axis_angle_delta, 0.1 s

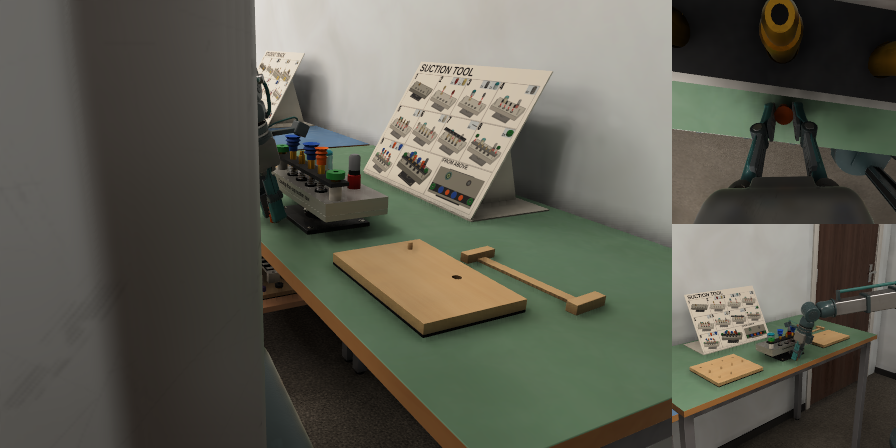R 706 -368 823, 7 -27 -96, -96 -26 0, 21. Base. Camera -201 -140 1109, 89 -34 -32, -35 -94 2

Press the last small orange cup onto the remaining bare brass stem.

position: 0.0 0.0 0.0; gripper: 0.7
